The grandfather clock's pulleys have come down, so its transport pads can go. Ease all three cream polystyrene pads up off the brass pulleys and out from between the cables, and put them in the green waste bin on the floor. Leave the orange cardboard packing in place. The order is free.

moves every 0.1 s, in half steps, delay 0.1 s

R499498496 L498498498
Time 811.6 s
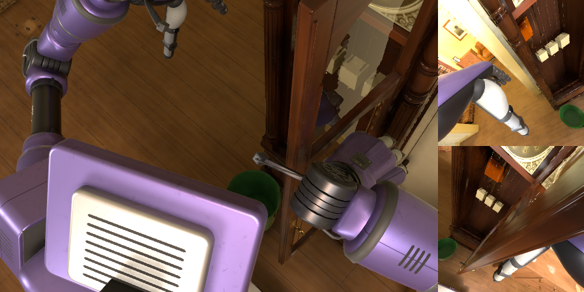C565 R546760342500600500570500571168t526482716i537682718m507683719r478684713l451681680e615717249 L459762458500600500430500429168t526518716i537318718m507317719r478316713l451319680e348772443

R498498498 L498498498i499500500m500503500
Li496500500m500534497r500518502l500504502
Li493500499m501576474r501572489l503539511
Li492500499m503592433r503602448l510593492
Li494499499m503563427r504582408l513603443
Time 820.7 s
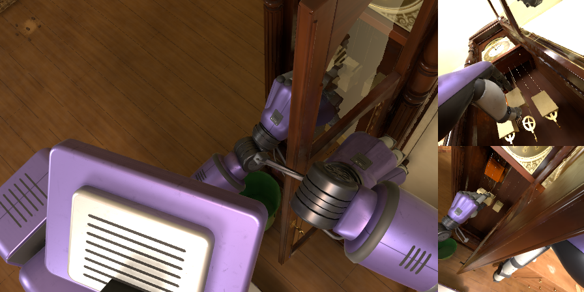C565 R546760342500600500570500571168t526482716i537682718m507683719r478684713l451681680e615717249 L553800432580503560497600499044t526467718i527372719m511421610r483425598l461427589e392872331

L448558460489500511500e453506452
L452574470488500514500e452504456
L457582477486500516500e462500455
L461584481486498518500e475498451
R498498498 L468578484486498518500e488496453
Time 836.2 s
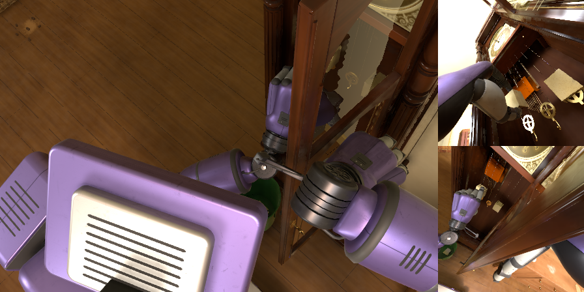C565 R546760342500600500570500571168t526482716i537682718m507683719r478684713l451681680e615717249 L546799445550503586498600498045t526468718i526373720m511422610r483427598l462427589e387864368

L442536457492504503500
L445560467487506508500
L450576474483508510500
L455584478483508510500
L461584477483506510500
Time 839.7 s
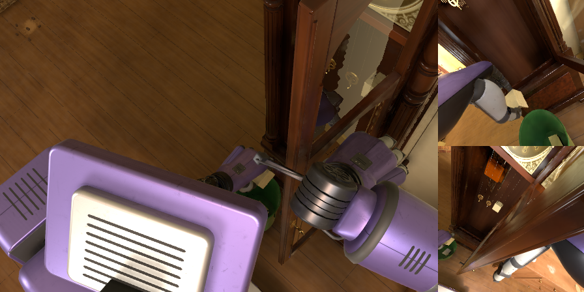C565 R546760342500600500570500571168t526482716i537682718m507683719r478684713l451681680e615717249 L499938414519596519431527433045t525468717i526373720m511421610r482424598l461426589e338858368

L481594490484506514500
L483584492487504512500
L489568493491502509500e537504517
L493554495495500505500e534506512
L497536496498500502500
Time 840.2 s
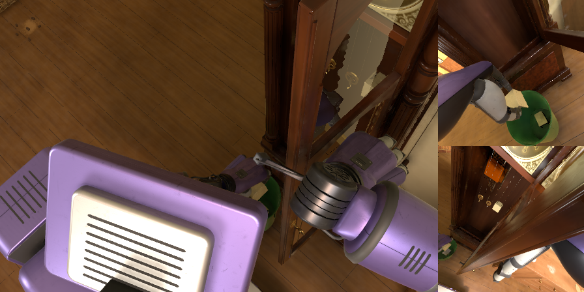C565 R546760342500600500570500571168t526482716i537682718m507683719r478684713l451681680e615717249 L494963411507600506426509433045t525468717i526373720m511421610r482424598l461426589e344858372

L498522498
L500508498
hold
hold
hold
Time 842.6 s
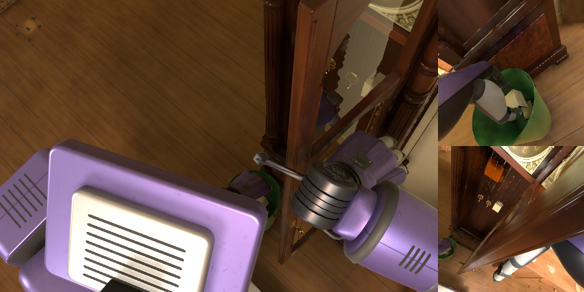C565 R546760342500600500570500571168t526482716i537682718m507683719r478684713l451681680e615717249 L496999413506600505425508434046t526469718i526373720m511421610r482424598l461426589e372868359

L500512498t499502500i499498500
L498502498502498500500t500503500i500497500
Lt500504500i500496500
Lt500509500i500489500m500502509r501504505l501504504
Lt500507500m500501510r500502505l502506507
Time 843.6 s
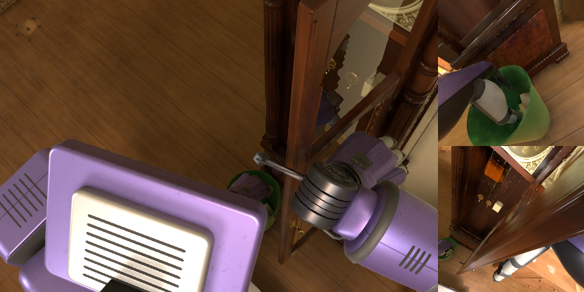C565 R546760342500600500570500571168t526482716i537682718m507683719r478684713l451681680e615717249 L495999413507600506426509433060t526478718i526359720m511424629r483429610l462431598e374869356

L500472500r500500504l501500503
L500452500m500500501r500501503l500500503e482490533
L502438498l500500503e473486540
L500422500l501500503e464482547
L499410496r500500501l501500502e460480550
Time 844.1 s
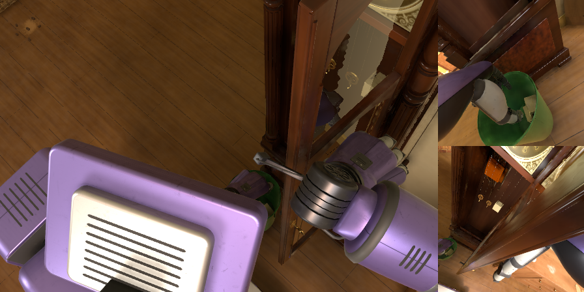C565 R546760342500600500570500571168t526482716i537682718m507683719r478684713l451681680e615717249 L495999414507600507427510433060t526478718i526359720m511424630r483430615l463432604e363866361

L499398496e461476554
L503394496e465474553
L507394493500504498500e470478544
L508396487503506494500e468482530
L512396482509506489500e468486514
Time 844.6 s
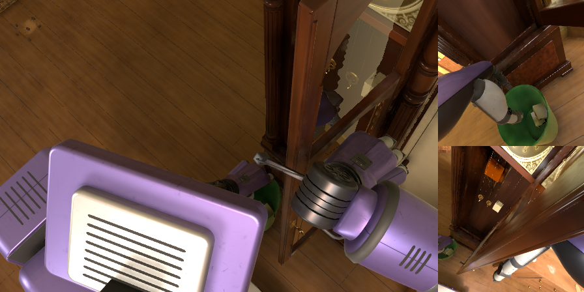C565 R546760342500600500570500571168t526482716i537682718m507683719r478684713l451681680e615717249 L496973413510599509426514434060t526478718i526359720m511424630r483429616l463431604e348861368

L516394482512508486500
L520398481514508484500
L522400485514508482500
L526400484514508480500e485498492
L528398486515508480500e489498493
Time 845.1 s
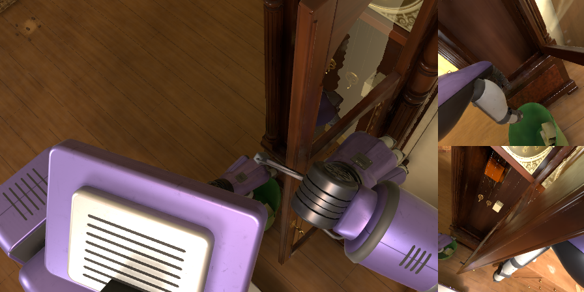C565 R546760342500600500570500571168t526482716i537682718m507683719r478684713l451681680e615717249 L503945409526594520426533442060t526478718i526359720m511424630r483430616l463431604e337859363

L531398490515508480500e495502491
L533400492515508480500e500504488
L535402493515506478500e506506487
L536400495515506478500e510508485
L536402495513508478500e514510482
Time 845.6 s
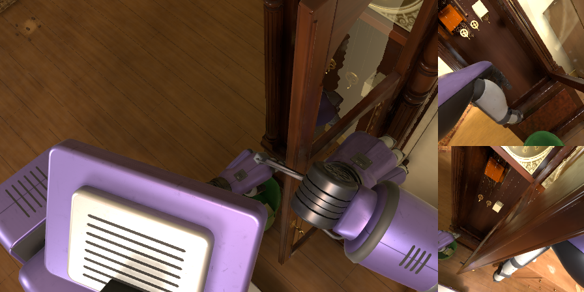C565 R546760342500600500570500571168t526482716i537682718m507683719r478684713l451681680e615717249 L512917409544584531430554453060t526478718i526359720m511424630r483430616l463431604e333859358

L538402495513508476500e517512480
L538402499515506476500e523516477
L540404499515506476500e531520472
L542404498515508474500e538522465
L542404498515508474500
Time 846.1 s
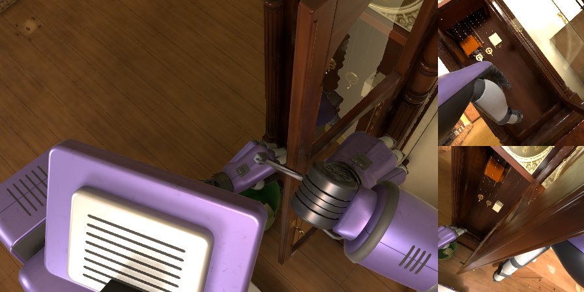C565 R546760342500600500570500571168t526482716i537682718m507683719r478684713l451681680e615717249 L524891409562569537440572465060t526478718i526359720m511424630r483430616l463431604e336862352

L540404501513506474500
L543404502513506474500
L545404502513506474500
L545406504513506474500
L541414505511506476500
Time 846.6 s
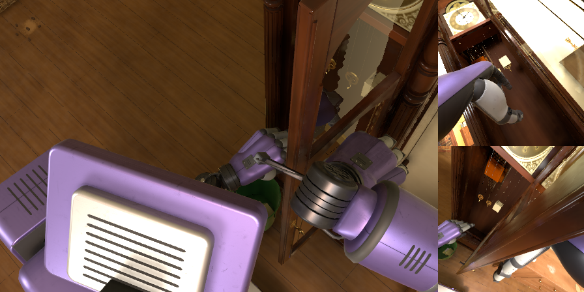C565 R546760342500600500570500571168t526482716i537682718m507683719r478684713l451681680e615717249 L538862410579548539456588479060t526478718i526359720m511424630r483429616l463431604e349869336

L537422503509504477500
L539418505509504477500
L543412506509504477500e628512433
L548406510509504475500e618506474
L548408510509504475500e599502513
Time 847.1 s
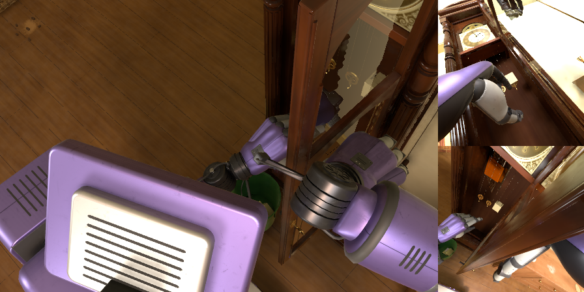C565 R546760342500600500570500571168t526482716i537682718m507683719r478684713l451681680e615717249 L550839412589528537474596490060t526478718i526359720m511424630r483429616l463431604e374872318

L548408512509504475500e588500537
L550408514509506477500e583496552
L550414516507506479500e581494560
L548424516508504481500e575490565
L545442518506504483500e565490564
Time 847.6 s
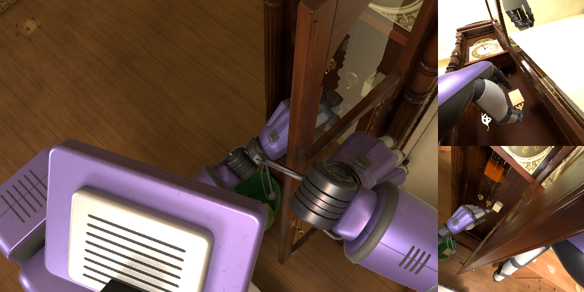C565 R546760342500600500570500571168t526482716i537682718m507683719r478684713l451681680e615717249 L564816416594507534494600498060t526478718i526359720m511424630r483429616l463431604e392872329

L539456521504502487500e558488559
L531474520503502494500e545488553
L520486515e532490540
L509496509e520492530
Le515496518
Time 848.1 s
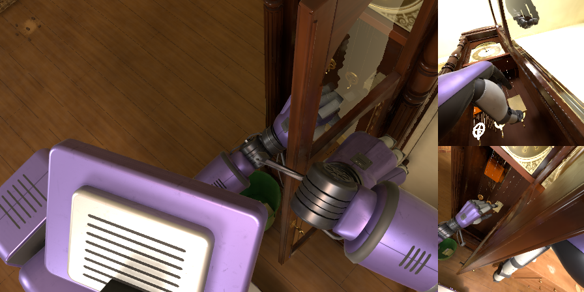C565 R546760342500600500570500571168t526482716i537682718m507683719r478684713l451681680e615717249 L570810420595501533499600500060t526478718i526359720m511424630r483429616l463431604e400870339

L498500498
hold
hold
hold
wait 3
L507498509e520492526
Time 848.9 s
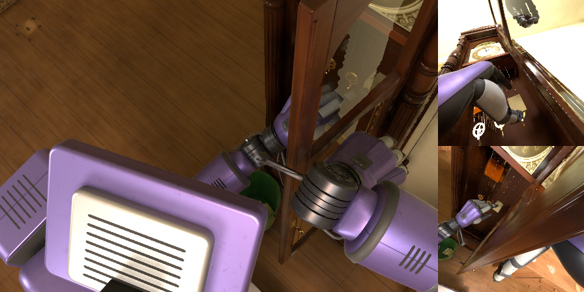C565 R546760342500600500570500571168t526482716i537682718m507683719r478684713l451681680e615717249 L570811420594502533498600500060t526478718i526359720m511424630r483430616l463431604e399870339

L519498520e528488543
L528498529e537484548
L528498531500500500500e542484543
L523496525
L516498518t500496500i501505500
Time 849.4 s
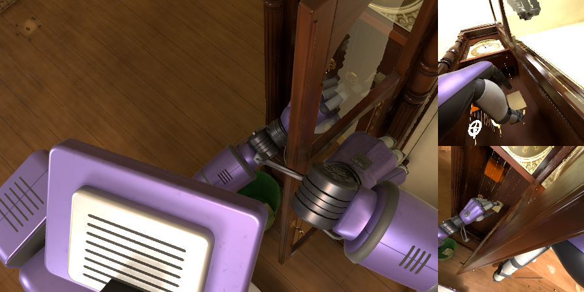C565 R546760342500600500570500571168t526482716i537682718m507683719r478684713l451681680e615717249 L577811427595501532499600500060t526478718i526359720m511424630r483429616l463431604e405867347

L509498511t500495500
L505498507t500495500i500505500
Lt500496500i500506500
Lt500496500i500506500
Lt500496500i500506500
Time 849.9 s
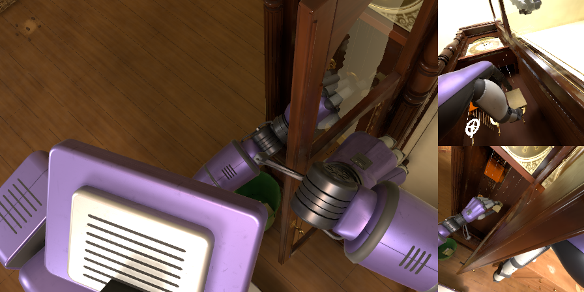C565 R546760342500600500570500571168t526482716i537682718m507683719r478684713l451681680e615717249 L579811429595502533499600500048t527470718i527369720m511424630r483429616l463431604e407867349

Lt500496500i500506500
Lt500496500i500506500
Lt500495499i500506499m500500499r500500498l500500499
L498496498t500489498i501511497m500500494r500500495l501500495
L500488498t501484498i502516497m500501494r500500495
L500478498m500500494r500500495l501499496
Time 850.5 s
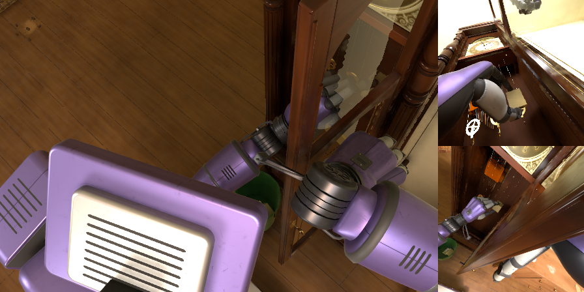C565 R546760342500600500570500571168t526482716i537682718m507683719r478684713l451681680e615717249 L579809429594501533499600500044t526468718i527373719m511425624r483430611l463431600e407867349

L498468498t501483498i501517498m500500494r500500495l501499496
L496464499m500500494r500499495l501499496
L496464499m500500495r500499495l501499496
L497466496i502516497m500500495r499499495l500499496
L493474491m500500495r499499495l500499496
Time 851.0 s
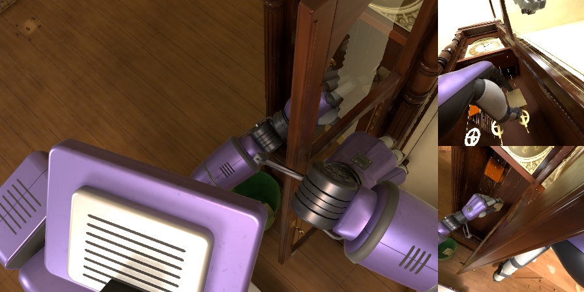C565 R546760342500600500570500571168t526482716i537682718m507683719r478684713l451681680e615717249 L579801429594502533498600499044t526468718i526373720m511424615r483429603l463429593e406866352

L486480484m500499495r499499496l500499496
L477488477r500498497l500499497
L468492470m500498497r500498498l500498498
L458496459
L451500450m500498499r499498498
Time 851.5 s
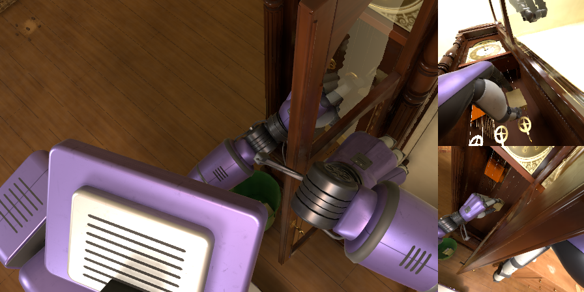C565 R546760342500600500570500571168t526482716i537682718m507683719r478684713l451681680e615717249 L571799421594503533498600499045t526468718i526373720m511422610r483427599l462427589e400868348

L445516451498500502500
L442536457497498508500
L443558467496496515500
R496498499 L445572477494496517500
L449582482492496519500
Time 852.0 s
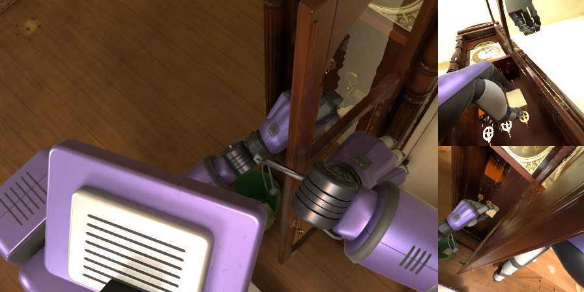C565 R546760342500600500570500571168t526482716i537682718m507683719r478684713l451681680e615717249 L556814412592516536485599494045t526468718i526373720m511421610r482426598l462426589e380872339

L452584488492496519500
L459576491492494519500
L467566492492496517500
L475550493496496515500
L481536496497498510500
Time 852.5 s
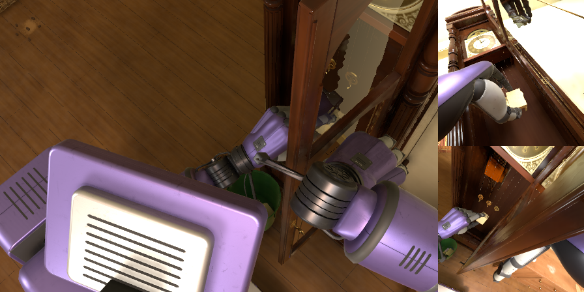C565 R546760342500600500570500571168t526482716i537682718m507683719r478684713l451681680e615717249 L547831411587531539472595487045t526468718i526373720m511421610r482426598l462426589e365872334

L490518497
L496504497498500502500
hold
hold
L494508499501500504500
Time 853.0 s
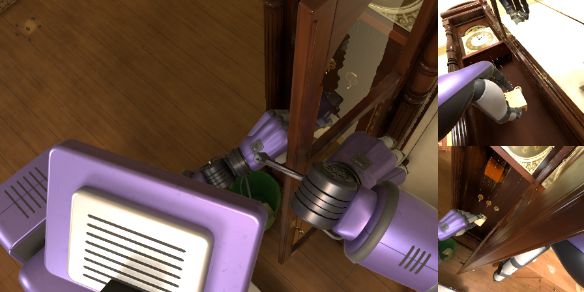C565 R546760342500600500570500571168t526482716i537682718m507683719r478684713l451681680e615717249 L545834410586534539469594486045t526468718i526373720m511421610r482426598l462426589e363871334

L490522499499498506500
L482538498495496509500
L475550497494496513500
L469566498492496517500
L466576498490494519500
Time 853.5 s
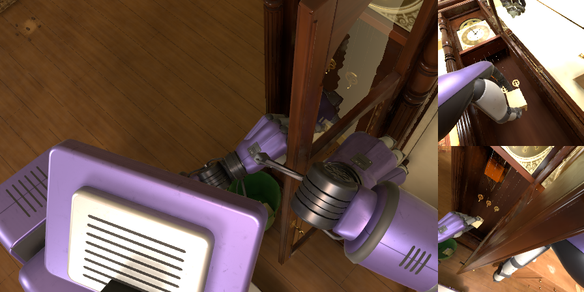C565 R546760342500600500570500571168t526482716i537682718m507683719r478684713l451681680e615717249 L539849411580546539459589480045t526468718i526373720m511421610r482426598l462426589e356870333

L462586499489492522500e470494516
L459590497487492524500e471492522
L460592499487492524500e477492523
L461594497487494526500e481494525
L461594497487494526500e485494526
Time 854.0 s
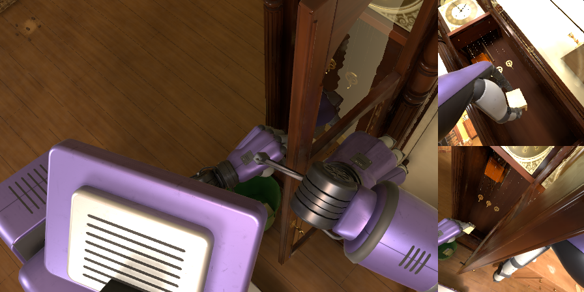C565 R546760342500600500570500571168t526482716i537682718m507683719r478684713l451681680e615717249 L528875411565566538443575466045t526468718i526373720m511421610r482426598l462426589e346868333

L461592497485494524500e490494530
L460592499485492524500e494496529
L460594501485492526500e498498533
L462594501485494526500
L462592501485494524500
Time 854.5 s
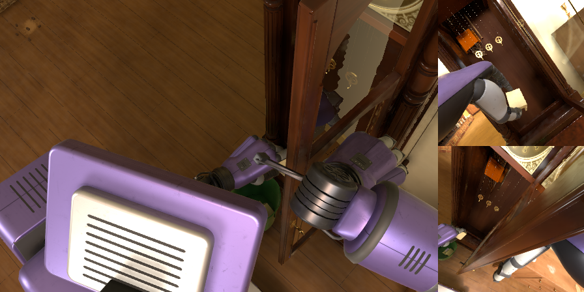C565 R546760342500600500570500571168t526482716i537682718m507683719r478684713l451681680e615717249 L517899410548582532432558454045t526468718i526373720m511421610r482426598l462426589e341867335

L462592501485494524500
L462594501485492522500
L464594501485492522500
L464596501485494522500e521502534
L464596503485494522500e523502537
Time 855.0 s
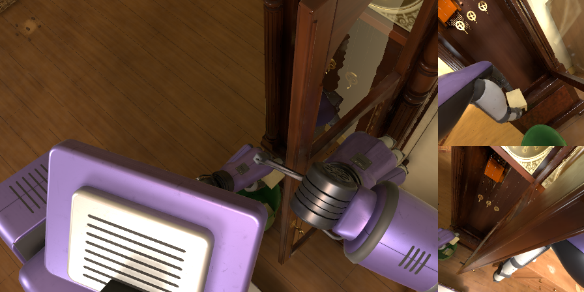C565 R546760342500600500570500571168t526482716i537682718m507683719r478684713l451681680e615717249 L507926410529593522426537443045t526468718i526373720m511421610r482426598l462426589e342867338

L462596503485494520500e527504533
L466596500485494520500e530504528
L468594502486494518500e534504528
L472588502488494516500e535506524
L476580501490496513500
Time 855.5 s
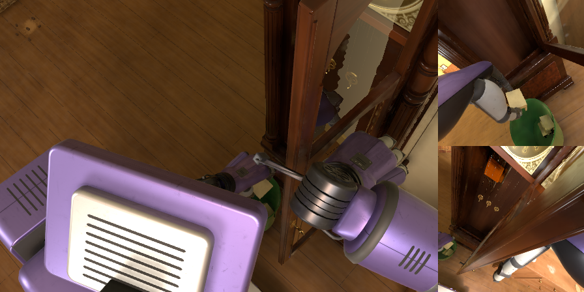C565 R546760342500600500570500571168t526482716i537682718m507683719r478684713l451681680e615717249 L497953411512599510425515435045t526468718i526373720m511421610r482426598l462426589e346867343

L482566500493496509500
L488552500497498504500
L494534499498498502500
L496520501
L498508500
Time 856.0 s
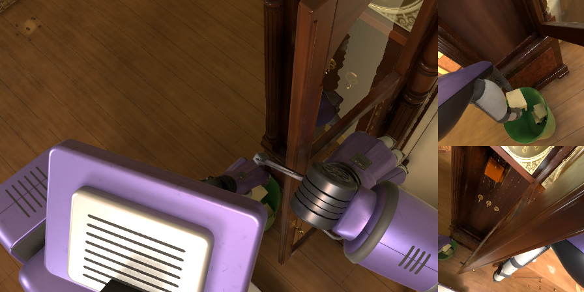C565 R546760342500600500570500571168t526482716i537682718m507683719r478684713l451681680e615717249 L494966410507600505426508433045t526468718i526373720m511421610r482426598l462426589e350868343

L498502498502500500500
hold
hold
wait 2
L500498500
L500498502
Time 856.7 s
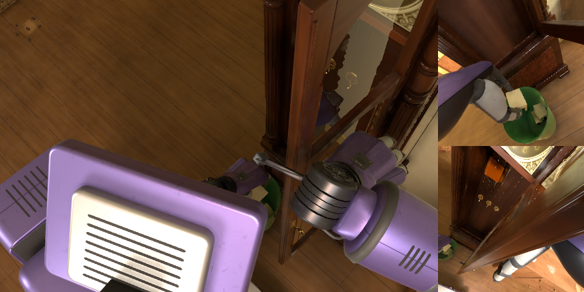C565 R546760342500600500570500571168t526482716i537682718m507683719r478684713l451681680e615717249 L494967410507600506426509433045t526468718i526373720m511421610r482426598l462426589e350868343

hold
hold
hold
L505512505
L508530513
L508554513
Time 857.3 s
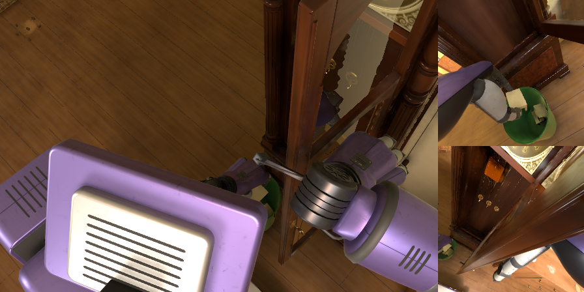C565 R546760342500600500570500571168t526482716i537682718m507683719r478684713l451681680e615717249 L494969412507600506426509433045t526468718i526373720m511421610r482426598l462426589e352868344

L505570507
L502580502
L498586500
L498588500e556508497
L500588498e562506496
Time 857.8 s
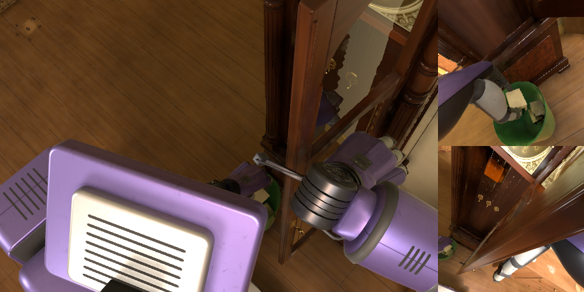C565 R546760342500600500570500571168t526482716i537682718m507683719r478684713l451681680e615717249 L496992414506600504425507434045t526468718i526373720m511421610r482426598l462426589e362870344

L497578496
L499562496t501487498i501512498r500499499
L498544498t500496499i500504499l501500500
L500528498t500501500i500499500r500501500l500500501
L498510500t500502500i500498500r500501500l500500501
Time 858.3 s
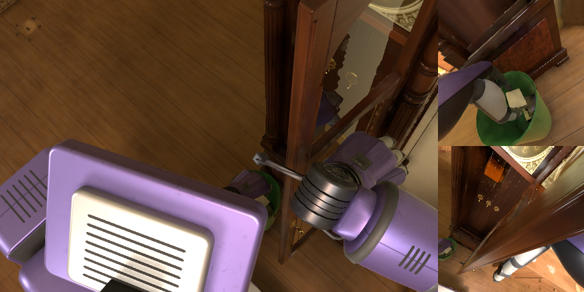C565 R546760342500600500570500571168t526482716i537682718m507683719r478684713l451681680e615717249 L496999413507600505426508434047t526469718i526372720m511421610r483425598l462426589e372871342

Lt500503500i500497500l501500500
L500498498t500504500i500496500l501500500
Lt500509500i500489500m500502509r500500506l501503506
Lt500507500i500490500m500504513r500502506l500502506
Lt500503500m500503513r500503512l501502505
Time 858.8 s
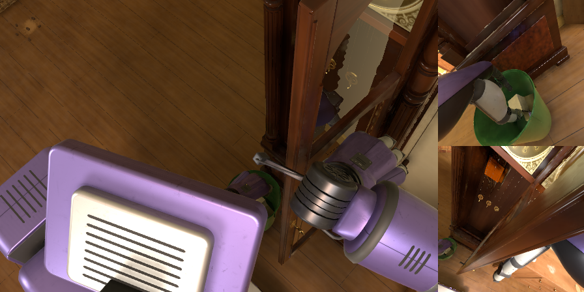C565 R546760342500600500570500571168t526482716i537682718m507683719r478684713l451681680e615717249 L496999413507600506426509433060t526478718i526361720m511424618r483427603l461429594e373871341

Lm500500510r500502509l502504506
Lt500499500m500499507r500501507l502503506
Lr500500504l501502505
L500490500r500500503l500500503
L500478500l500500503
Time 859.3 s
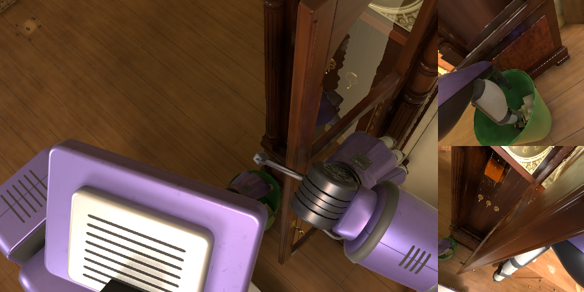C565 R546760342500600500570500571168t526482716i537682718m507683719r478684713l451681680e615717249 L496999413507600506426509433060t526478718i526359720m511424629r483430615l463433602e373871341

L498462498l500499502
L497450496
L497434494
L497420494m500500501
L495410495e461492529
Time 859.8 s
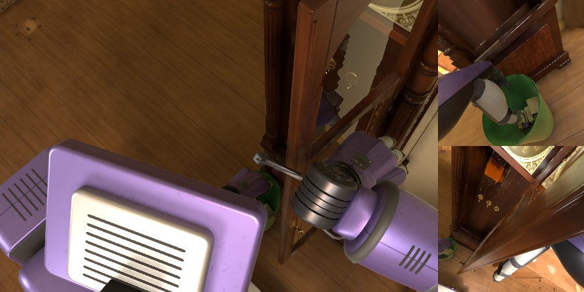C565 R546760342500600500570500571168t526482716i537682718m507683719r478684713l451681680e615717249 L495995413507600507426510433060t526478718i526359720m511424629r483430615l462432604e362871340

L493406491e460490532
L490404487e461490527
L488404483e463490525
L483404480e465488523
L477406477e464488521
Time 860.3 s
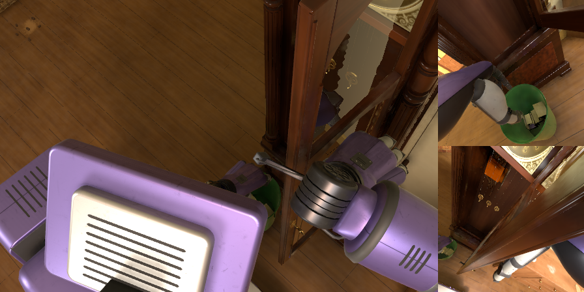C565 R546760342500600500570500571168t526482716i537682718m507683719r478684713l451681680e615717249 L492967410508599507427511433060t526478718i526359720m511424630r483430615l462432604e348868341

L474414473
L472426471
L472440473
L475454477
L479468481
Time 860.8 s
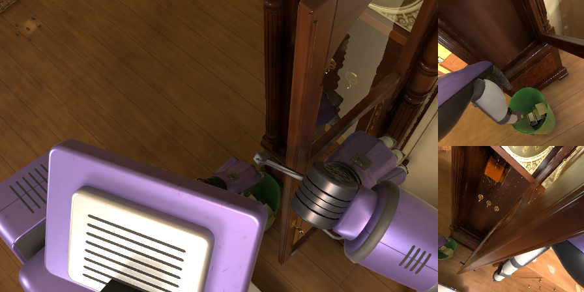C565 R546760342500600500570500571168t526482716i537682718m507683719r478684713l451681680e615717249 L484948404508599507426510433060t526478718i526359720m511424630r483430615l462432604e336865339

L486480486
L491490491
hold
hold
hold
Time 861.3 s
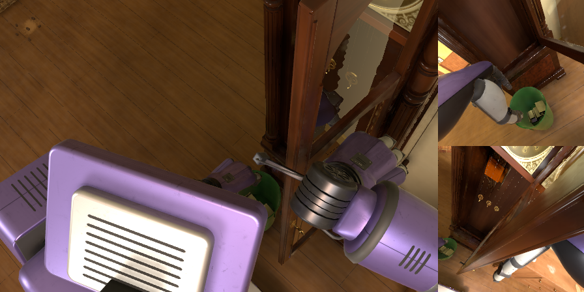C565 R546760342500600500570500571168t526482716i537682718m507683719r478684713l451681680e615717249 L483945402507600506426509433060t526478718i526359720m511424630r483430615l462432604e334864339

hold
hold
hold
hold
hold
